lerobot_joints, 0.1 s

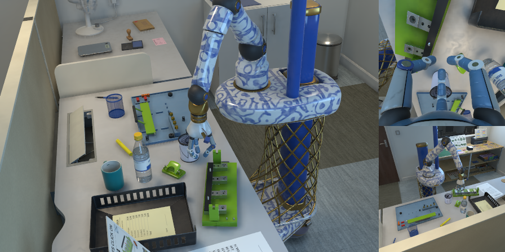R joints -48 37 -5 116 6 25 63, 368 285 129, 4 2 -100, 90 -43 3, 25, tips 0 -22 145, 18 10 145, -18 10 145. Torso joints 593. Base. Camera 635 1588 1106, -15 -83 -54, -97 22 -6
{"j1.pos": -47.8, "j2.pos": 36.7, "j3.pos": -5.4, "j4.pos": 116.5, "j5.pos": 6.0, "j6.pos": 24.7, "j7.pos": 63.4, "grip.pos": 18, "thumb_x.pos": 0.0, "thumb_y.pos": -21.5, "thumb_z.pos": 145.2, "index_x.pos": 17.5, "index_y.pos": 10.1, "index_z.pos": 144.7, "middle_x.pos": -17.6, "middle_y.pos": 9.9, "middle_z.pos": 144.9, "t1.pos": 592.9, "forward.pos": 0.0, "left.pos": 0.0, "turn_left.pos": 0.0}

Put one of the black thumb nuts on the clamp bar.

{"j1.pos": -41.5, "j2.pos": 33.0, "j3.pos": -6.0, "j4.pos": 124.6, "j5.pos": 7.2, "j6.pos": 20.7, "j7.pos": 60.6, "grip.pos": 0, "thumb_x.pos": 0.0, "thumb_y.pos": -7.6, "thumb_z.pos": 139.2, "index_x.pos": 0.5, "index_y.pos": 0.1, "index_z.pos": 135.6, "middle_x.pos": -0.6, "middle_y.pos": -0.1, "middle_z.pos": 135.9, "t1.pos": 592.9, "forward.pos": 0.1, "left.pos": -0.1, "turn_left.pos": 0.0}
